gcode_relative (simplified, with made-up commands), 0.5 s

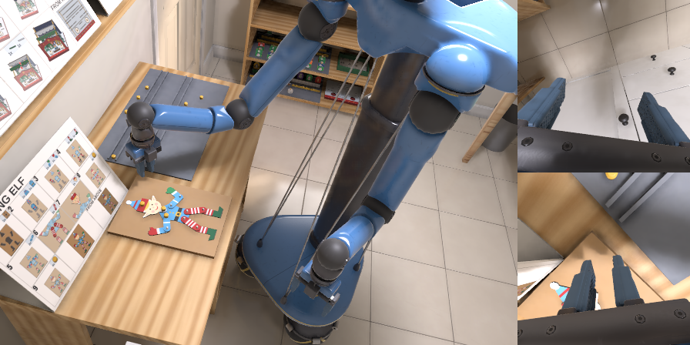R 595 -307 62, 0 1 -100, -99 -16 0, 25. L 407 303 28, 3 1 -100, -26 97 0, 94. Base. Camera 964 578 1120, -47 -49 -74, -80 58 13

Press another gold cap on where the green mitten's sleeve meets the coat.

T1 G91 G1 X-7.7 Y-91.2 Z-10.4 A-0.2 B-0.1 C23.4 S25.0
